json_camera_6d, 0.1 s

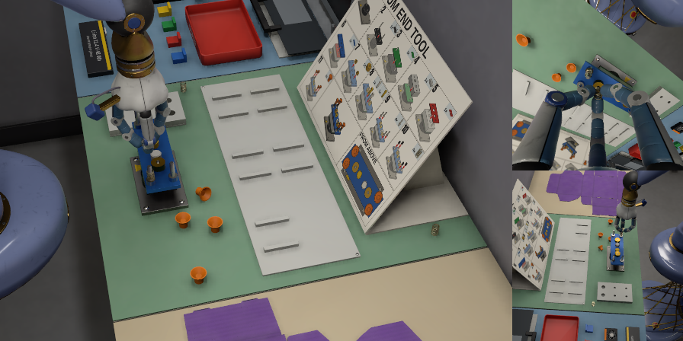R -182 -50 1416, 1 73 68, -29 -65 70, 8, tips 0 -12 147, 12 6 147, -10 5 146. Base. Camera 1092, 0 -73 -69
{"arm": {"position": [-0.182, -0.050, 1.416], "rotation": [-0.956, 0.209, -0.206, -0.293, -0.649, 0.702], "gripper": 0.008, "thumb": [0.000, -0.012, 0.147], "index": [0.012, 0.006, 0.147], "middle": [-0.010, 0.005, 0.146]}, "base": [0.000, 0.000, 0.000]}

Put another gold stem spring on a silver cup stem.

{"arm": {"position": [-0.196, -0.094, 1.449], "rotation": [-0.956, 0.206, -0.208, -0.293, -0.656, 0.695], "gripper": 0.000, "thumb": [0.000, -0.010, 0.146], "index": [0.008, 0.004, 0.145], "middle": [-0.005, 0.003, 0.144]}, "base": [0.000, 0.000, 0.000]}
